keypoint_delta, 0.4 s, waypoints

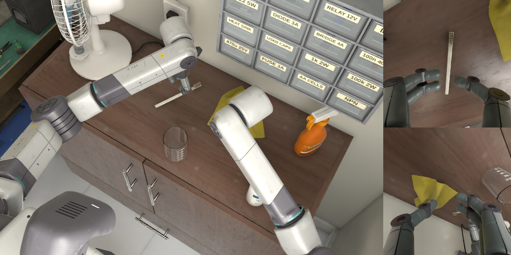R 118 1018 562, -9 94 33, -97 0 -25, 35, tips 0 -27 145, 12 25 147, -12 25 147. L -35 1095 743, 0 100 0, 52 0 -86, 22, tips 0 20 130, 12 -19 131, -12 -19 131. Camera 1950, 1 88 48, 100 -1 0

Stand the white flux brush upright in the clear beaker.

R500500500505501501496501498t500500500i500500500m500500500 L534558516501501498497501506t500501499i500500500m500500500
